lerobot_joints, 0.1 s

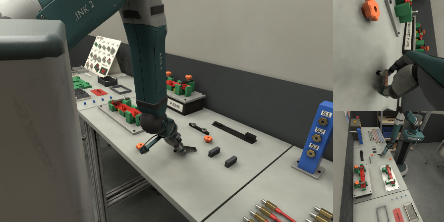R joints 53 52 120 -43 -52, 367 -439 8, -15 -60 -79, 97 -24 0, 18, tips 15 24 124, 15 70 126, 6 44 74. Torso joints 736. Base. Camera -200 -120 445, 83 -37 -42, -39 -92 3
{"j1.pos": 53.1, "j2.pos": 51.9, "j3.pos": 120.5, "j4.pos": -43.4, "j5.pos": -52.5, "grip.pos": 19, "thumb_x.pos": 15.0, "thumb_y.pos": 24.0, "thumb_z.pos": 124.4, "index_x.pos": 15.4, "index_y.pos": 70.0, "index_z.pos": 125.6, "middle_x.pos": 6.2, "middle_y.pos": 43.6, "middle_z.pos": 73.8, "t1.pos": 735.9, "forward.pos": 0.0, "left.pos": 0.0, "turn_left.pos": 0.0}

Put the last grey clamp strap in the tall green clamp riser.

{"j1.pos": 53.6, "j2.pos": 52.3, "j3.pos": 119.7, "j4.pos": -43.6, "j5.pos": -53.2, "grip.pos": 19, "thumb_x.pos": 15.2, "thumb_y.pos": 23.6, "thumb_z.pos": 124.5, "index_x.pos": 15.2, "index_y.pos": 69.4, "index_z.pos": 125.6, "middle_x.pos": 6.6, "middle_y.pos": 43.5, "middle_z.pos": 74.2, "t1.pos": 735.9, "forward.pos": -0.1, "left.pos": 0.0, "turn_left.pos": 0.0}
